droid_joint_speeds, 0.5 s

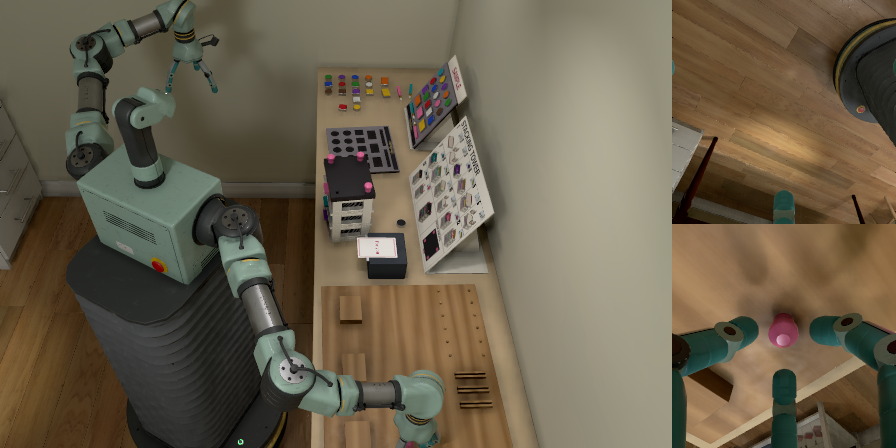R joints 97 136 -109 82 -120 90 -127, -57 -724 51, 0 0 -100, -67 -75 0, 40, tips 0 -28 147, 24 14 147, -24 14 146. L joints 111 43 -100 75 -118 122 -101, 560 328 309, 0 0 -100, 0 -100 0, 142, tips 0 82 147, 71 -41 147, -71 -41 147. Torso joints 355. Base. Camera -634 -809 1391, 60 31 -74, 48 -88 2

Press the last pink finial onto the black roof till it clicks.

[0.07, 0.00, -0.08, -0.03, -0.01, -0.07, 0.01, 0.72, 0.000, 0.000, 0.000, 0.000, 0.000, 0.000, 0.000, 0.000, 0.000, 0.00, 0.00, 0.00, 0.00, 0.00, 0.00, 0.00, 0.00, 0.000, 0.000, 0.000, 0.000, 0.000, 0.000, 0.000, 0.000, 0.000, 0.000, 0.000, 0.000, 0.000]
